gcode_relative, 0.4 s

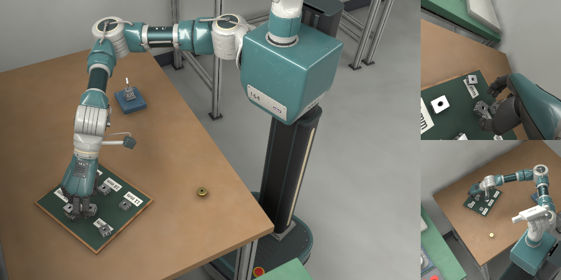R 588 -158 56, 7 -8 -99, 81 58 1, 51, tips 15 14 124, 24 79 126, 7 80 125, -10 41 66, -21 39 59. Base. Camera 824 502 975, -49 -47 -73, -71 71 1

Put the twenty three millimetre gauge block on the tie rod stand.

G91 G1 X-1.3 Y-2.5 Z-18.1 A0.0 B0.0 C0.0 S22.6
M100 (thumb) 0.0 14.7 0.1
M100 (index) 0.1 -16.1 0.1
M100 (middle) 0.0 -15.1 0.1
